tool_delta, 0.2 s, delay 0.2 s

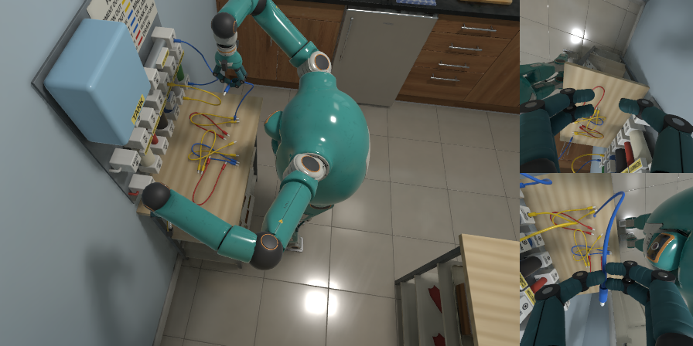R -101 865 837, 2 100 -1, 97 -2 -26, 0, tips 0 -10 130, 12 7 131, -12 5 131. L -264 978 385, -2 98 17, -99 -1 -11, 30, tips 0 25 129, 12 -23 130, -12 -23 131. Base. Camera 2109, 0 88 48, 100 0 0

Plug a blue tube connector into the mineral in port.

R525494487500500508500t500506496i500495497m500496498 L500500500500500500501t500500501i500500500m500500500
